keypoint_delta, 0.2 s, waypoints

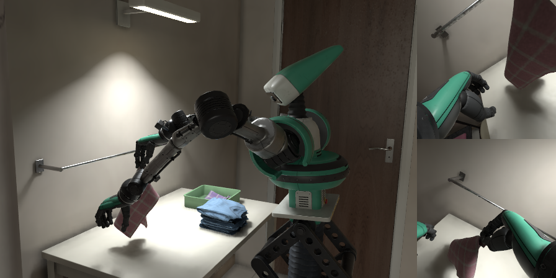R -241 301 1306, -28 96 -7, -86 -21 46, 0, tips 16 41 124, 22 51 126, 7 50 126, -12 47 122, -28 49 109. L -294 468 1157, -6 98 19, 87 15 -48, 44, tips 15 -17 125, 21 -76 125, 4 -76 125, -12 -77 122, -28 -79 109. Base. Camera 1414, 0 15 99, 100 -1 0

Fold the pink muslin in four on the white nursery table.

R500500500t504538478i497478489m498488494r500500500l500501500 L500500500t500500500m500500500l500500500 B500500500
